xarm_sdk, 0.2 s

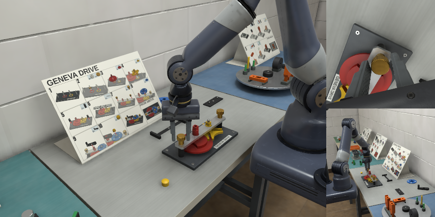R 347 271 939, 0 -1 -100, 73 68 0, 34. Base. Camera -114 807 1406, 63 -63 -46, -72 -69 -4
arm.set_servo_cartesian([346.6, 270.5, 938.8, -179.8, 0.3, 133.2])
arm.set_gripper_position(266)
base.move(0.0, 0.0, 0.0)

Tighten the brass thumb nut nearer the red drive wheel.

arm.set_servo_cartesian([346.3, 270.8, 939.3, -180.1, 0.3, 133.3])
arm.set_gripper_position(3)
